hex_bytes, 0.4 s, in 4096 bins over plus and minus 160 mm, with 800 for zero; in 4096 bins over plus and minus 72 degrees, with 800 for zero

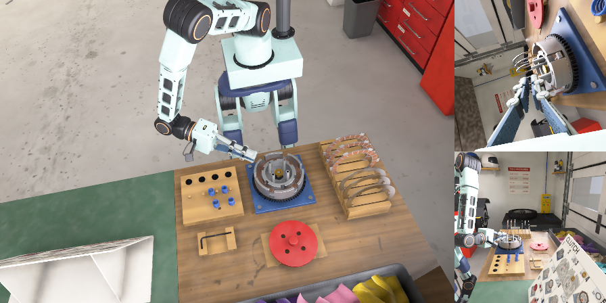R -33 773 601, 89 24 -39, -21 97 11, 7. Base. Camera 903, -10 77 62, 99 13 0

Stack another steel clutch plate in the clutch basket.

9C853CB8B6499238E6E40800800800
